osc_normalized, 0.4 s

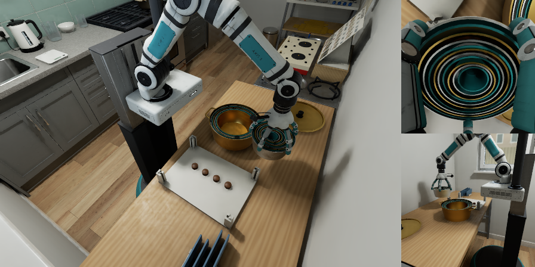R 587 134 205, 1 1 -100, 16 99 2, 158, tips 0 -90 146, 87 -29 144, 56 76 143, -56 76 143, -87 -29 145. Base. Camera 706 -472 835, -43 52 -74, 79 61 -3

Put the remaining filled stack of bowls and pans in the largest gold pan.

[-0.562, 0.207, 0.000, 0.015, -0.010, -0.002, -0.97, 0.000, 0.000, 0.000, 0.000, 0.000, 0.000, 0.002, 0.004, 0.006, -0.006, 0.006, 0.006, 0.001, -0.008, 0.006, 0.000, 0.000, 0.000]
